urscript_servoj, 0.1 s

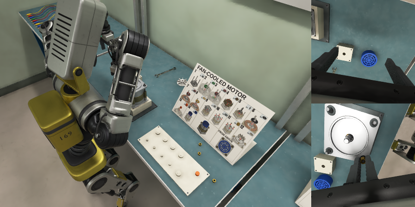R joints 143 -14 -118 96 -31 58 139, 298 110 180, 0 0 -100, -89 -46 0, 12. L joints 126 75 -105 115 108 -104 41, 352 334 226, 0 -1 -100, 0 100 -1, 110. Torso joints 429. Base. Camera -79 -614 863, 43 53 -73, 77 -64 0
servoj([2.5004, -0.2380, -2.0672, 1.6710, -0.5396, 1.0131, 2.4305]) # right
rq_move(227) # right
servoj([2.2061, 1.3035, -1.8256, 2.0101, 1.8794, -1.8200, 0.7240]) # left
rq_move(0) # left
set_torso([0.429])
set_base([0.000, 0.000, 0.0000])

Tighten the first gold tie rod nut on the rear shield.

servoj([2.5002, -0.2383, -2.0667, 1.6706, -0.5400, 1.0140, 2.4308]) # right
rq_move(238) # right
